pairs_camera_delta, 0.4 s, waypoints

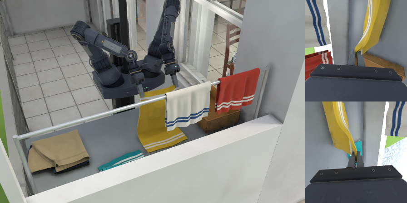R -60 -35 1754, 26 96 5, 35 -4 -94, 4. L 136 -93 1829, 26 97 5, -35 4 94, 4. Base. Camera 2143, 0 -80 -60

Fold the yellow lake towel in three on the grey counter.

R: position x=-13 y=+7 z=+40 rotation rx=+2.9 ry=-0.9 rz=+1.3 grip=+2 | L: position x=-12 y=+8 z=+39 rotation rx=+3.3 ry=-1.1 rz=+1.4 grip=-4 | base forward=+1 left=+0 turn_left=+0.0
